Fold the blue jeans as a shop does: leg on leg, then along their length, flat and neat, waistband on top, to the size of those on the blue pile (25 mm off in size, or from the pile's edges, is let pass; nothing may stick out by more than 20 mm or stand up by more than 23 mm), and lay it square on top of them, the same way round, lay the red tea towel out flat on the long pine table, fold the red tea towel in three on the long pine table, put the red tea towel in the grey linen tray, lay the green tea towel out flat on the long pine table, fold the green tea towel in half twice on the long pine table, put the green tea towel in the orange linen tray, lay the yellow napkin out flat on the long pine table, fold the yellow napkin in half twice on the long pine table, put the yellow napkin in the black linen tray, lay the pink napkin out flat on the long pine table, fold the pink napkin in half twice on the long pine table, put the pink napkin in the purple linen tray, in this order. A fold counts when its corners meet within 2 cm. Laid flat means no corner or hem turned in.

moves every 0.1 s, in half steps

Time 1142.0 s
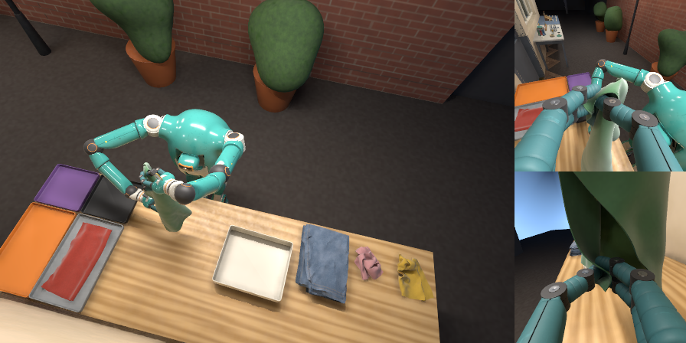C561 R403861391592500461461501408000t500495646i512502647m488504647e305820458 L408748382424539551556500583000t500500644i512493649m488485643e476777400

R489498474511514512500 L512504497500496500500
R486496469515518517500 L514506496500494500500
R483496465515520519500 L515510494500494500500
R480496464517522518500 L515510494500494500500
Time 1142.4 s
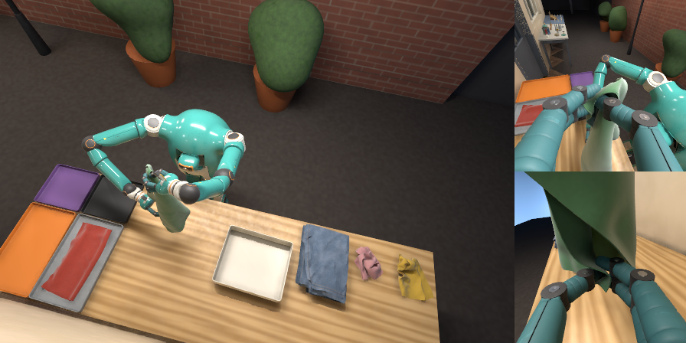C561 R399861384585515450449505414000t500495646i512502647m488504647e305815459 L411750381422539548552500585000t500500644i512493649m488485643e480782397

R480494464518522520500 L515510496500496500500
R481494468518522520500 L515508496500496500500
R482494472517522518500 L515508496500494500500
R481496476519522518500 L515510496500494500500
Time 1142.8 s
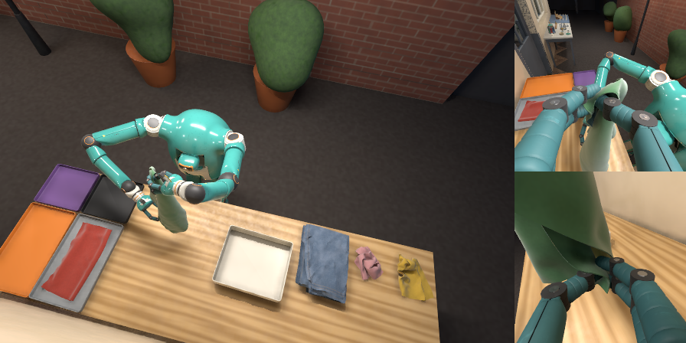C561 R395860377573534440434507425000t500495646i512502647m488504647e304814461 L415752380420540545549500587000t500500644i512493649m488485643e485786394

R480494478518520520500 L515512494500494500500
R478492479518522520500 L517514494500494500500
R478490479518522520500 L519516495500494498500
R481490484518522520500 L522514496499494498500
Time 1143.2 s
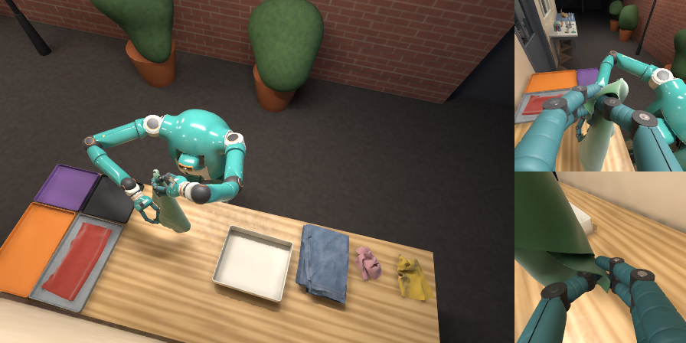C561 R390859372556552436423506437000t500495646i512502647m488503646e303818461 L418755378418540541545500589000t500500644i512493649m488485643e491790392

R485488489517522518500 L522512496500494500500
R484488494517522518500 L520516497500494500500
R483488496517522518500 L517518496500494500500
R484488500515518517500 L519514495500494500500
